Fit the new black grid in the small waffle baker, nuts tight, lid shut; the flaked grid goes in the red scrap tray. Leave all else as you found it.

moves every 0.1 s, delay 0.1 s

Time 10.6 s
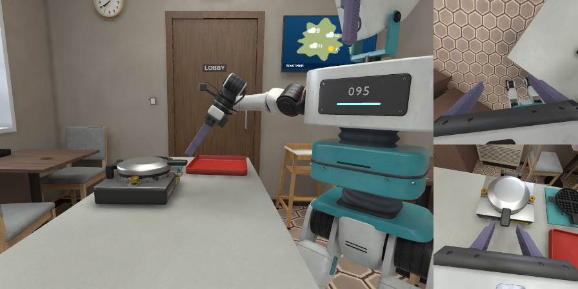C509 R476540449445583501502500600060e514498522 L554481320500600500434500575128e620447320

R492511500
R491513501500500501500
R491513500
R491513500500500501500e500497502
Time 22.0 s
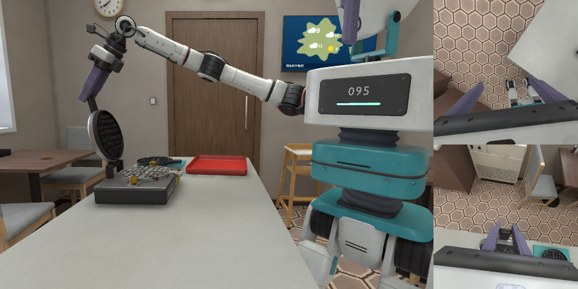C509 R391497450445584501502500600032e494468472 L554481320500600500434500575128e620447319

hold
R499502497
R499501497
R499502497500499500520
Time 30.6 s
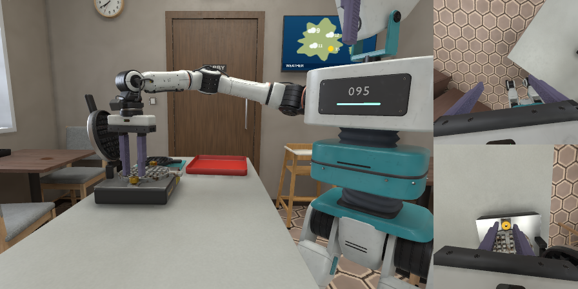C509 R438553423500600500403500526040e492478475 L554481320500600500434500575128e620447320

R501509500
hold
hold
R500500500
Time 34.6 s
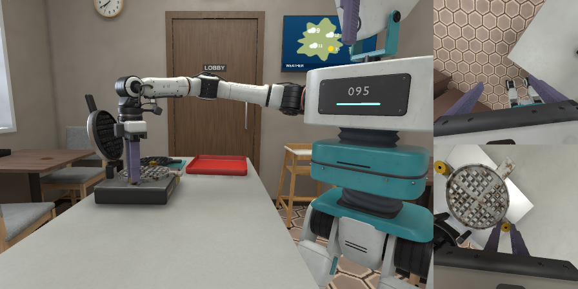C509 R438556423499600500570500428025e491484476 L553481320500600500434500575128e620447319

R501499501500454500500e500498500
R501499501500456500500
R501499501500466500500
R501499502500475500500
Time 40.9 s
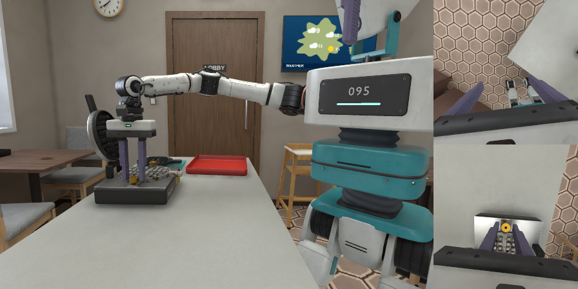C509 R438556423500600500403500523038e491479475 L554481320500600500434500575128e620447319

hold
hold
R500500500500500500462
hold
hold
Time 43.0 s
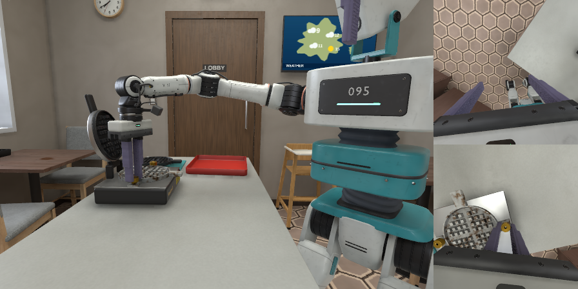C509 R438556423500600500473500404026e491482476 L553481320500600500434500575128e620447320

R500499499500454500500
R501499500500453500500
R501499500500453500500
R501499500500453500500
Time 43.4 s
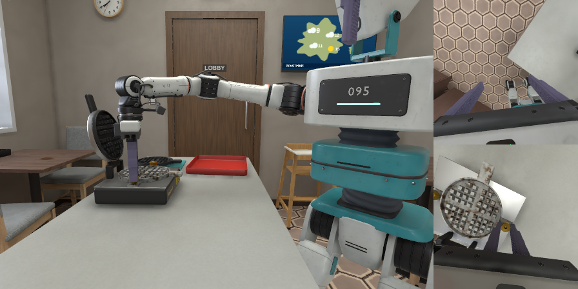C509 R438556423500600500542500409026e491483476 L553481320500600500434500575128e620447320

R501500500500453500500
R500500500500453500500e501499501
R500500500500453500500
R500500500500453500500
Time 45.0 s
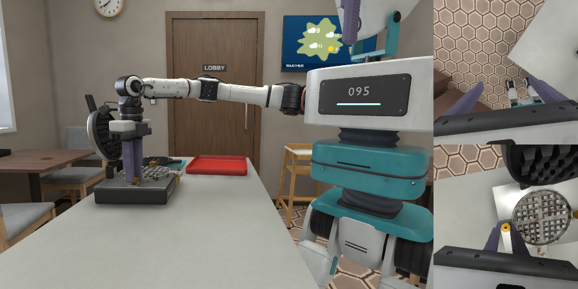C509 R438555423500600500519500598026e491486477 L554481320500600500434500575128e620447320

R500499500500460500500e501498501
R500499500500461500500
R500499500500461500500
R500499500500469500500
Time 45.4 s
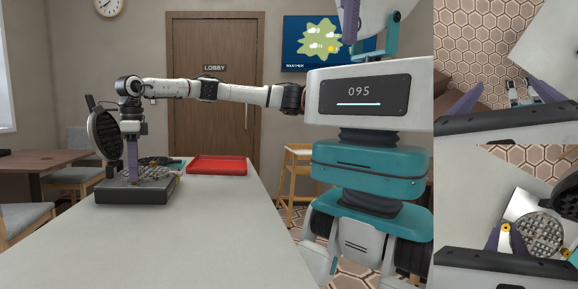C509 R438555423500600500460500592026e491486477 L554481320500600500434500575128e620447320

R500499500500485500500
hold
hold
R500498500
R500497500
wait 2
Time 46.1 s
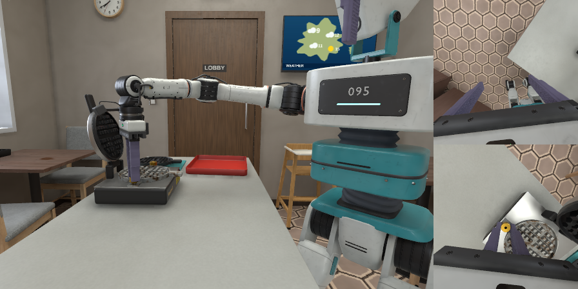C509 R438555423500600500449500586026e491486477 L554481320500600500434500575128e620447320

R500498500
R500499500500500500515
R500500500500500500512
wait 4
R500500500500504500500
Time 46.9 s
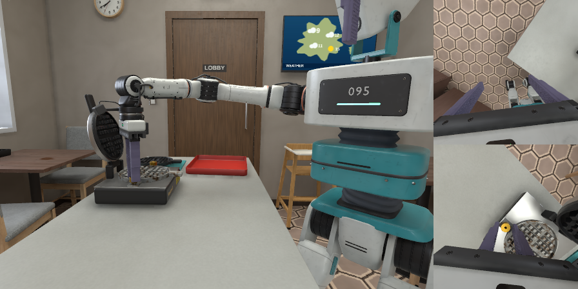C509 R438555423500600500449500586038e490486477 L554481320500600500434500575128e620447320

R500500500500522500500
R500500500500541500500
R500500500500550500500
R500501500500552500500e500497499
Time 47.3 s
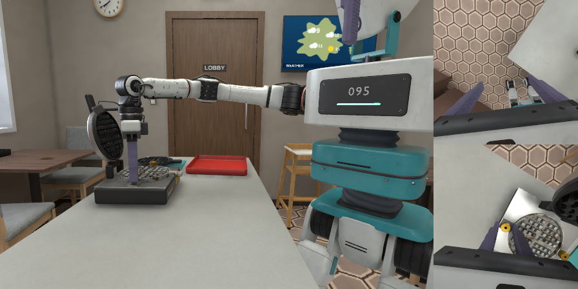C509 R437555423500600500488500599038e490486477 L554481320500600500434500575128e620447320

R500500500500552500500
R500499500500551500500
R500500500499551500500
R500500500499552500500
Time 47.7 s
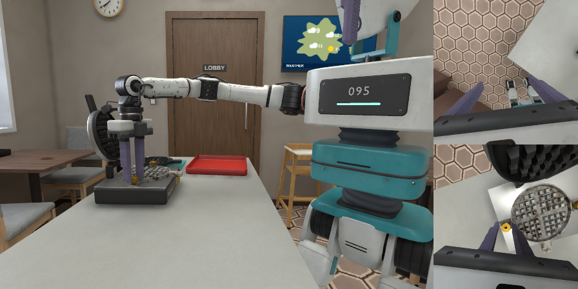C509 R438555423500600500562500579038e491485476 L554481320500600500434500575128e620447319

R500500500500552500500e501496500
R500500500500552500500
R500500500500552500500
R501500501500552500500
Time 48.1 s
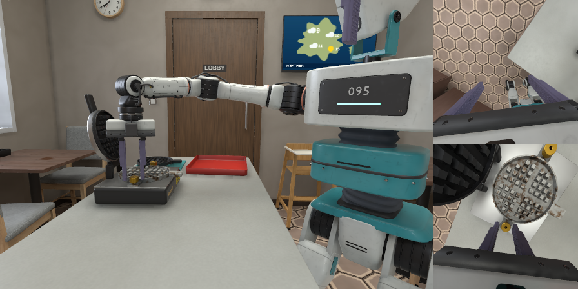C509 R438555423499600499599501511038e491484476 L554481320500600500434500575128e620447319

R501500500500552500500
R500500500500552500500e500496498
R500501500500551500500
R500500500500551500500
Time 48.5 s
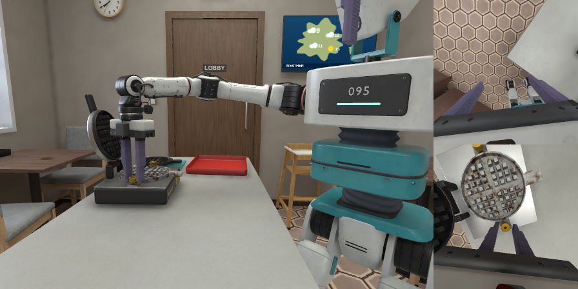C509 R438555423500600500578501437038e491483476 L554481320500600500434500575128e620447319

R500500500500552500500
R499500500500552500500
R499500500500552500500
R500500500500552500500e501495499
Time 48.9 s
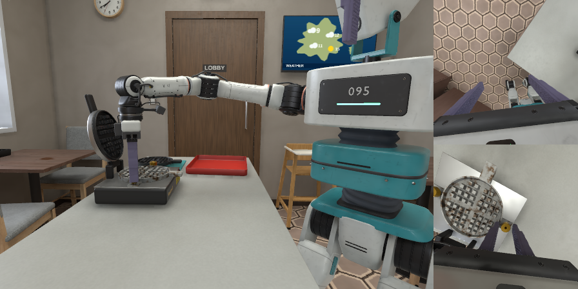C509 R438555423500600500511500401038e491483476 L554481320500600500434500575128e620447320

R500500500500551500500
R501499500500551500500
R501500500500552500500
R500500500500552500500
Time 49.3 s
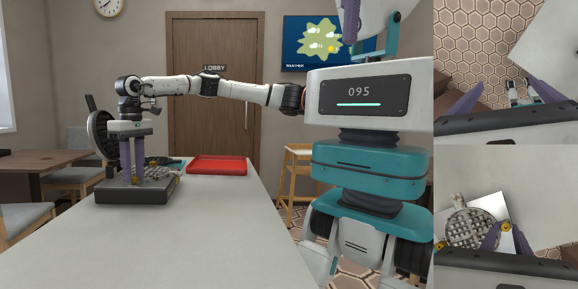C509 R438555423500600500437500422038e491481476 L554481320500600500434500575128e620448320

R500500500500552500500
R500500500500552500500
R500501500500552500500e501495499
R500500499500548500500
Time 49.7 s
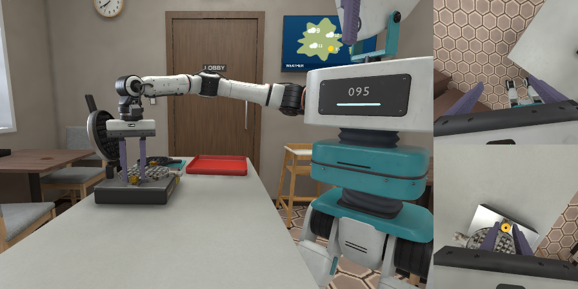C509 R438555423500600500401500490038e491480476 L554481320500600500434500575128e620448320

R500499499500529499500
R500500500500510499500
R500501501
hold
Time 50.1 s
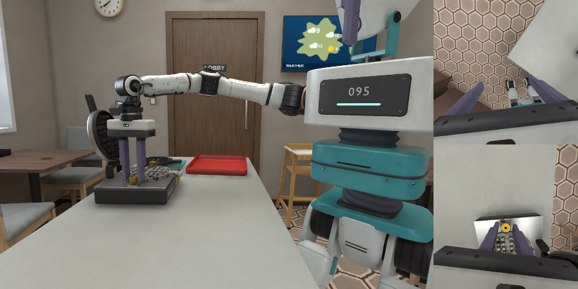C509 R438555423501600500403501526038e491480475 L554481320500600500434500575128e620448320

hold
hold
R500500500500500500462
hold
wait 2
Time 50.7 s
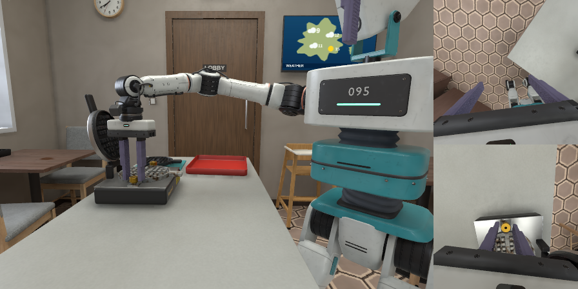C509 R438556423501600500403501526026e491480475 L554481320500600500434500575128e620448320

hold
hold
R500500500500491500500
R501500500500475500500
R501499501500464500500
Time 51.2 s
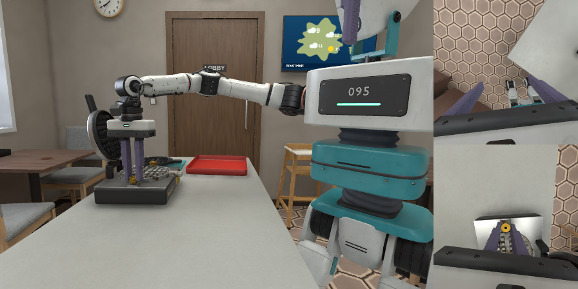C509 R438556423501600500401501515025e491480475 L554481320500600500434500575128e620448320

R501499501500461500500
R501499501500460500500
R501500501500460500500
R500500500500460500500
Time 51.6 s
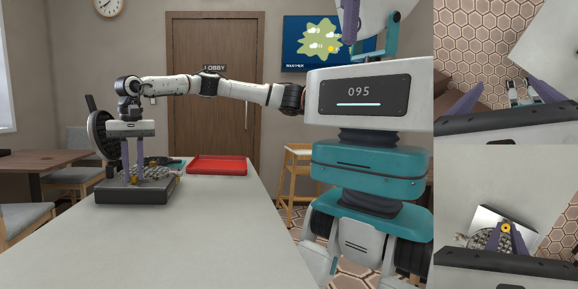C509 R438555423501600500410501457025e491481475 L553481320500600500434500575128e620448320

R500499500500460500500e500499499
R500499500500465500500
R500499500500474500500
R501499500500473500500
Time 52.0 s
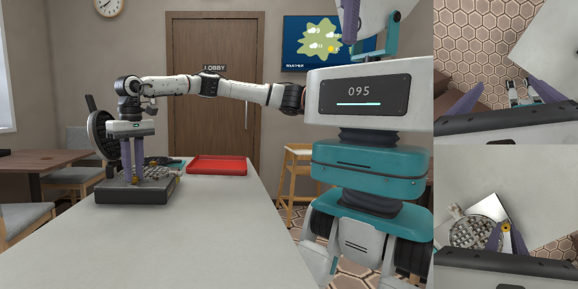C509 R438555423500600501445501416025e491482475 L553481320500600500434500575128e620447320

R501499500500463500500
R501499500500456500500
R501499500500453500500
R500499500500453500500
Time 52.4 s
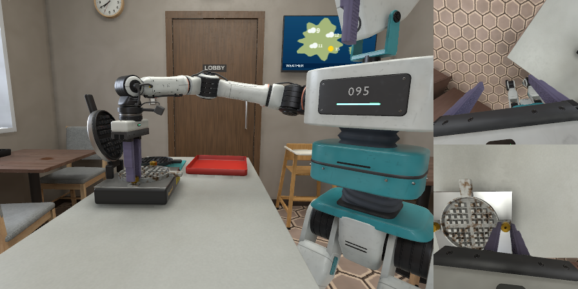C509 R438555423500600501499501400025e491483476 L553481320500600500434500575128e620447320

R500499500500453500500e501498501
R500499500500453500500
R500499500500453500500
R500499500500453500500
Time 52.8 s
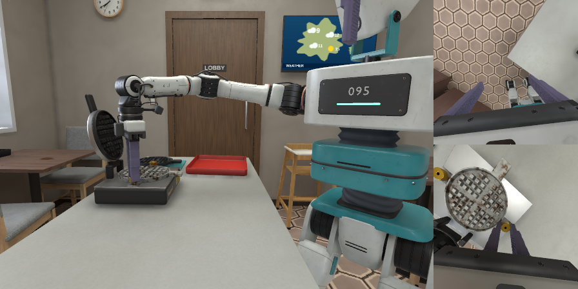C509 R438555423499600501565501424025e491483476 L554481320500600500434500575128e620447319

R500499500500453500500
R500499500500453500500
R500499500500453500500
R500499500500453500500
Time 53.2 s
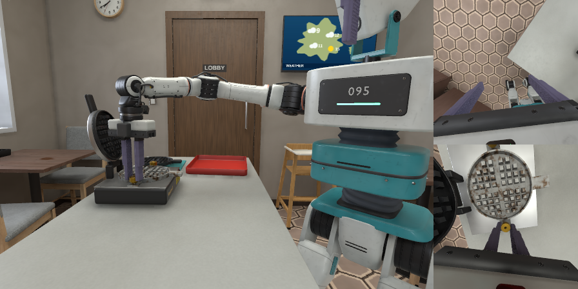C509 R438555423499600500599501485025e491484477 L554481320500600500434500575128e620447319

R500499500500453500500
R500499500500459500500e499498498
R500499500500471500500
R499499500500474500500
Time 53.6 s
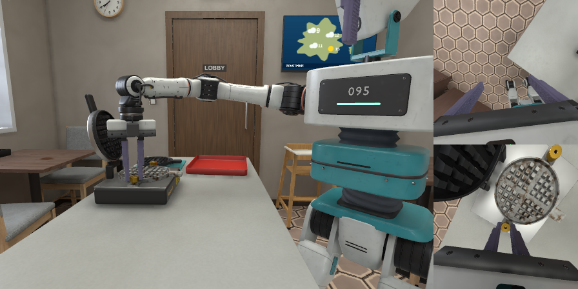C509 R438555423499600499588501548025e491484477 L554481320500600500434500575128e620447319

R499499500500468500500
R499499500500463500500
R500499500500461500500
R500500500500460500500
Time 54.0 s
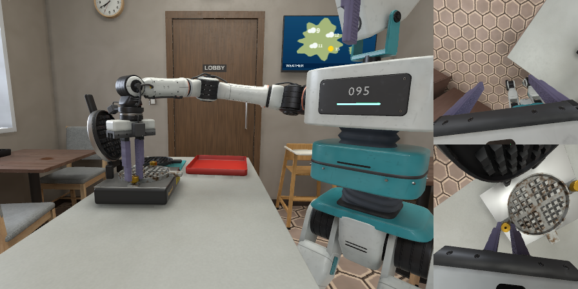C509 R438555423500600499554501584025e491485477 L554481320500600500434500575128e620447319

R500500500500460500500
R500500500500460500500
R500500500500460500500
R500500499500460500500e500498498
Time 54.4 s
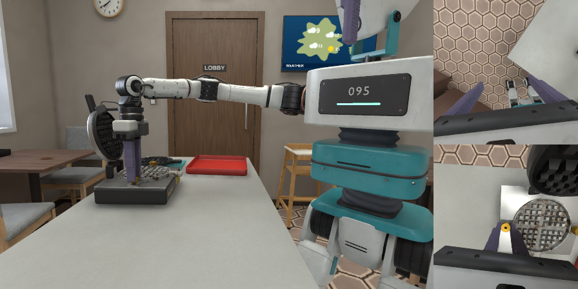C509 R438555423500600499497501600025e490486477 L554481320500600500434500575128e620447319

R500499499500460500500
R500499499500469500500
R500499500500486500500
hold
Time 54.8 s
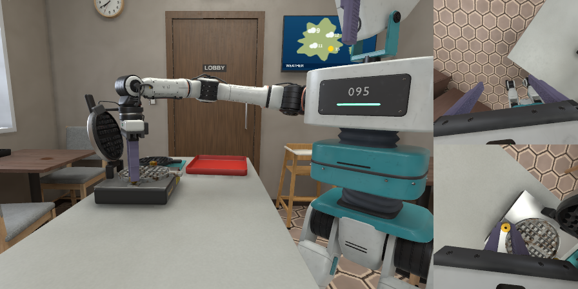C509 R438555423501600499449501586025e491486477 L554481320500600500434500575128e620448320

hold
R500498500
hold
hold
R500499500
R501500500500500500514
R501500500500500500513
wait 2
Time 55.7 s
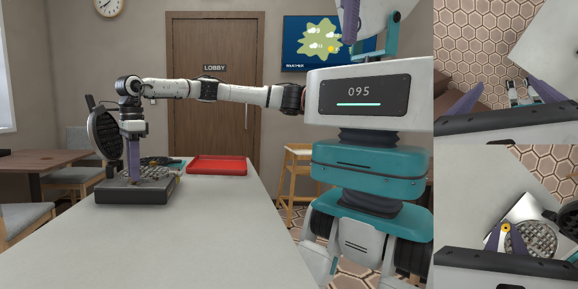C509 R438555423501600499449501586039e491486477 L554481320500600500434500575128e620448320

R500500500500503500500
R499500500500522500500
R499500500500542500500
R500500500500550500500
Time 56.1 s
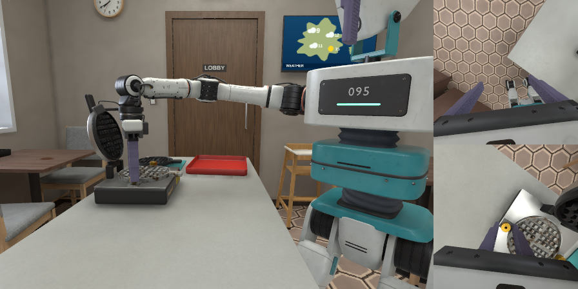C509 R438555423500600499479501598038e491486477 L554481320500600500434500575128e620448320

R500500501500551500500
R500500501500552500500e500496500
R500500500500552500500
R500500499500551500500
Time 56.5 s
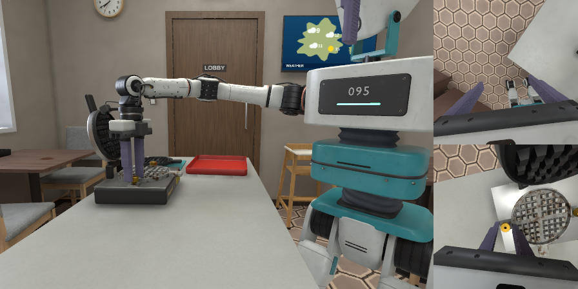C509 R438555423500600499554501584038e491485477 L554481320500600500434500575128e620447319

R500500499500552500500
R500500500500552500500
R500500501500552500500e501496500
R500500501500552500500
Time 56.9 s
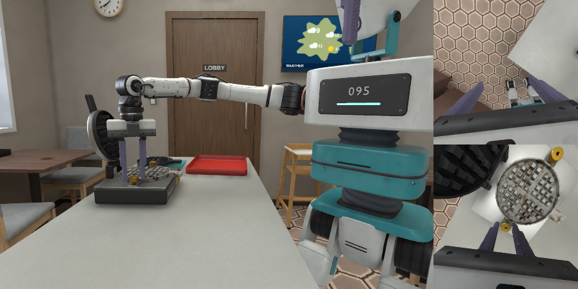C509 R438555423500600500598500521038e491484476 L554481320500600500434500575128e620448319

R500499500500551500500
R500499500500551500500
R500499500500552500500
R500500500500552500500
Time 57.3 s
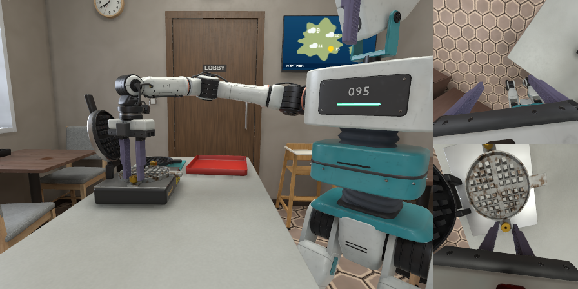C509 R438555423500600500584500446038e491484476 L554481320500600500434500575128e620448320

R500501500500552500500e501496500
R500501500500552500500
R500499499500551501500
R500500500500551501500
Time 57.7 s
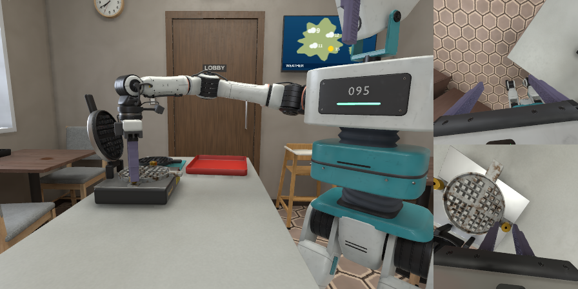C509 R438555423500600501521501402038e491482476 L554481320500600500434500575128e620447319

R500500500500552500500
R500500500500552500500
R501500500500552500500e501494499
R500500500500552500500
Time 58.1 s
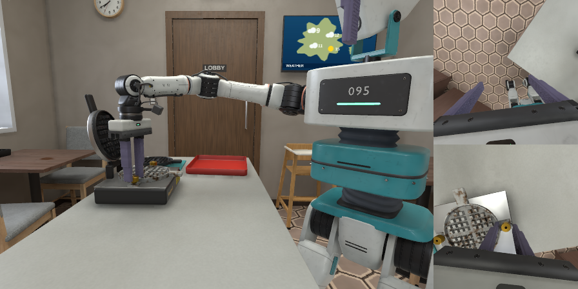C509 R438555423500600501445501416038e491481476 L554481320500600500434500575128e620447319

R500499500500552500500
R500500500500552500500
R500500500500551500500
R500500499500551500500
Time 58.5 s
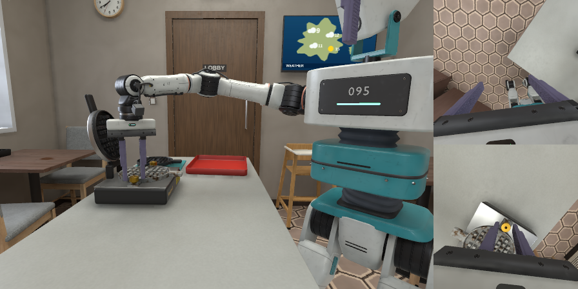C509 R438555423500600500402500480038e491480475 L554481320500600500434500575128e620447319

R500500499500548500500
R500500500500530500500
R500500500500511500500
hold
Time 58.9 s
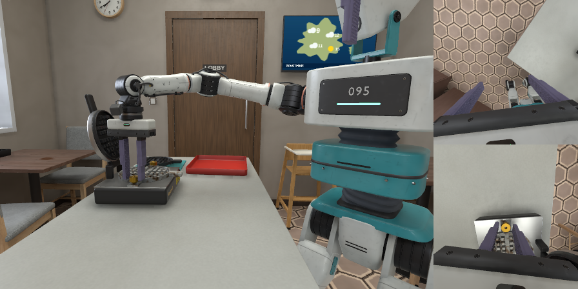C509 R438555423500600500404500526038e491480475 L554481320500600500434500575128e620447320

hold
R500500500500499500462
hold
hold
hold
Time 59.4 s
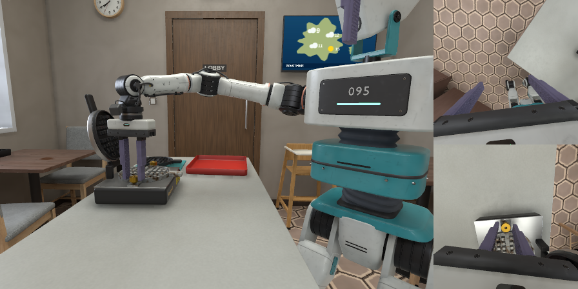C509 R438555423500600500403500526028e491480475 L554481320500600500434500575128e620447320

R501500500
hold
R501500500500497500500
R501500500500483500500
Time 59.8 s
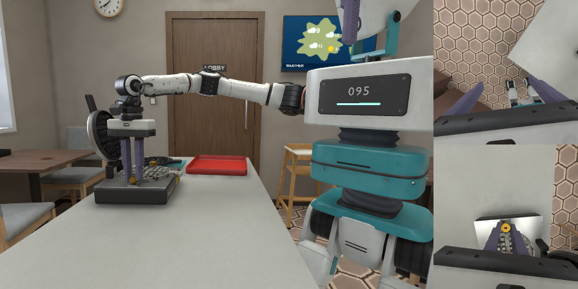C509 R438555423500600500403500524026e491480475 L553481320500600500434500575128e620447319

R501500500500468500500
R501500500500461500500
R501500500500460500500e500499500
R501500500500460500500
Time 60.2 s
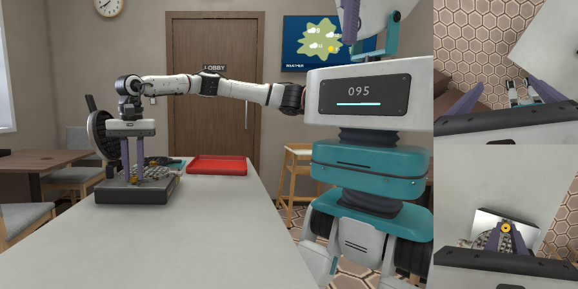C509 R438555423500600500404500472026e491480476 L554481320500600500434500575128e620447319

R501500500500460500500
R501501500500460500500
R501501501500461500500
R501501501500469500500
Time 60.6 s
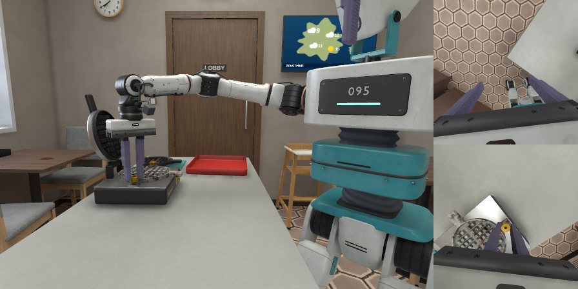C509 R438555423500600500437500423026e491481476 L554481320500600500434500575128e620447319

R501500500500475500500
R501500500500469500500
R501500501500459500500
R501500501500454500500
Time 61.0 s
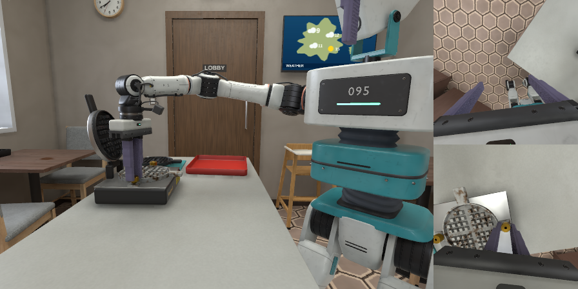C509 R438555423500600500481500402026e491482476 L553481320500600500434500575128e620447319

R501500501500453500500e500498500
R500500501500452500500
R500501500500452500500
R500501500500453500500
